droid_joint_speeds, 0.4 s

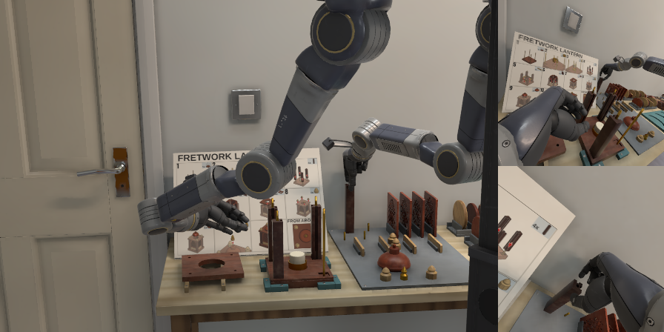R joints -5 22 8 70 -34 -46 41, 625 -282 153, 24 -13 -96, 83 -49 27, 21, tips 15 21 124, 15 72 125, 6 44 75, -10 40 66, -22 39 60. L joints 21 39 11 23 62 -94 -60, 502 167 146, -36 -79 -49, -83 51 -22, 11, tips 15 -34 124, 21 -60 126, 4 -60 125, -12 -60 122, -28 -62 109. Torso joints 771. Base. Camera -661 887 581, 82 -53 -21, -54 -84 -3

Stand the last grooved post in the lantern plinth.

[0.00, 0.00, 0.00, -0.09, -0.05, 0.08, 0.07, 0.78, 0.000, 0.000, 0.000, 0.000, 0.000, 0.000, 0.000, 0.000, 0.000, 0.000, 0.000, 0.000, 0.000, 0.000, 0.000, 0.00, 0.00, 0.00, 0.00, 0.00, 0.00, 0.00, 0.89, 0.000, 0.000, 0.000, 0.000, 0.000, 0.000, 0.000, 0.000, 0.000, 0.000, 0.000, 0.000, 0.000, 0.000, 0.000, 0.000, 0.000, 0.000, 0.000]
